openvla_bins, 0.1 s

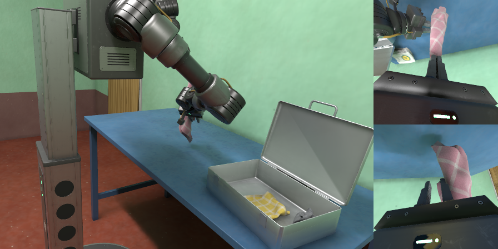R 42 -25 1391, 21 42 88, -94 -17 30, 24. L 2 -256 1343, 35 87 35, -6 -35 93, 2. Base. Camera 541, 8 -95 -29

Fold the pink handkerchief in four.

128 128 129 130 130 128 18 128 128 128 128 128 128 0 128 128 128
